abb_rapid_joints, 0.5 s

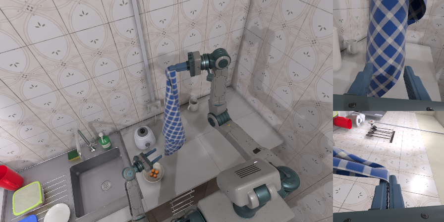R joints 89 -8 85 63 -94 -109, 603 18 1702, 32 94 -10, -20 18 96, 2. L joints 13 26 109 100 -73 -55, 552 181 1139, 27 -95 -13, -96 -27 0, 48. Torso joints 857. Camera -10 277 2236, 60 -20 -77, -41 -91 -8
T_ROB_R: MoveAbsJ [89.0,-7.6,85.5,63.2,-93.6,-109.5], vmax, fine, tool0;
T_ROB_R: g_MoveTo 1.9;
T_ROB_L: MoveAbsJ [13.5,26.3,108.8,99.8,-72.8,-55.1], vmax, fine, tool0;
T_ROB_L: g_MoveTo 48.4;
Set_torso [857.0];

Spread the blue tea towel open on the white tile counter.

T_ROB_R: MoveAbsJ [89.9,-7.2,79.6,80.6,-94.1,-122.0], vmax, fine, tool0;
T_ROB_R: g_MoveTo 0.2;
T_ROB_L: MoveAbsJ [13.6,25.9,105.8,104.5,-77.1,-60.0], vmax, fine, tool0;
T_ROB_L: g_MoveTo 47.9;
